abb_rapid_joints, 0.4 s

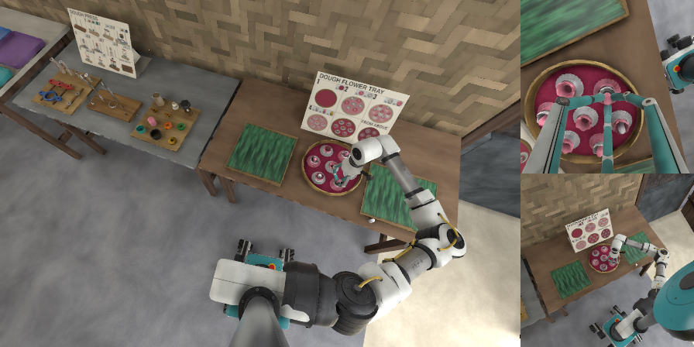R joints 60 56 -63 94 -107 92 96, 519 -282 60, 0 0 -100, -47 88 0, 13, tips 0 -12 200, 11 8 201, -11 8 201. Torso joints 377. Base. Camera 56 2 1078, 38 8 -92, 20 -98 -1
MoveAbsJ [60.1,55.9,-62.8,93.9,-107.1,91.5,95.7], vmax, fine, tool0;
g_MoveTo 12.8;
Set_thumb [0.0,-11.8,200.4];
Set_index [11.0,7.6,201.2];
Set_middle [-10.8,7.5,201.4];
Set_torso [376.5];
Set_base [0.0,0.0,0.0];

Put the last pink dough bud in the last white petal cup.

MoveAbsJ [59.0,55.6,-63.2,93.3,-108.0,89.9,95.5], vmax, fine, tool0;
g_MoveTo 0.0;
Set_thumb [0.0,-5.5,198.6];
Set_index [4.6,2.9,198.8];
Set_middle [-4.4,2.8,198.9];
Set_base [0.1,-0.1,0.0];
